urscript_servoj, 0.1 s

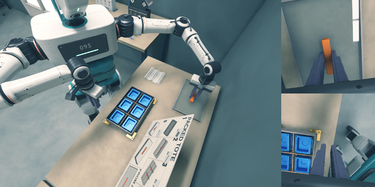R joints 104 26 -92 125 -77 86 -23, 306 -58 1025, 0 0 -100, -86 -51 0, 13. L joints 84 72 -94 79 90 -80 -50, 462 513 905, 0 0 -100, -84 -54 0, 17. Torso joints 407. Base. Camera 694 -44 1629, -47 30 -83, 48 87 4
servoj([1.8131, 0.4477, -1.6093, 2.1732, -1.3519, 1.5024, -0.3937]) # right
rq_move(229) # right
servoj([1.4647, 1.2514, -1.6461, 1.3748, 1.5702, -1.3889, -0.8729]) # left
rq_move(220) # left
set_torso([0.407])
set_base([0.000, 0.000, 0.0000])

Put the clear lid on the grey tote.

servoj([1.8132, 0.4489, -1.6092, 2.1749, -1.3522, 1.5021, -0.3932]) # right
servoj([1.4972, 1.2598, -1.6243, 1.3920, 1.5681, -1.4411, -0.8645]) # left
rq_move(255) # left
set_base([0.000, 0.000, 0.0005])
